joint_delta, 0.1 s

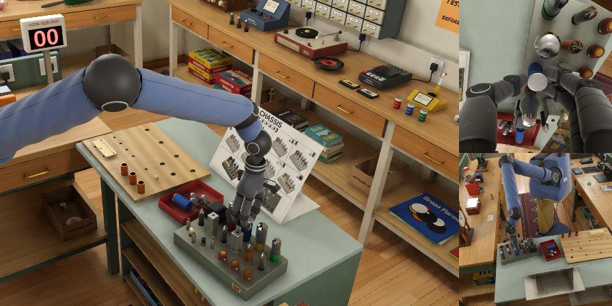R joints 24 129 -66 90 -56 36 -78, 200 -1008 129, -3 2 -100, -85 52 4, 22, tips 0 -23 176, 15 22 178, -15 22 177. Torso joints 605. Base. Camera -1025 -982 1127, 85 3 -53, 8 -99 6

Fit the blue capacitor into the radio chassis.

R502495495501504495502485t500521492i500483494m500483494 B500500500
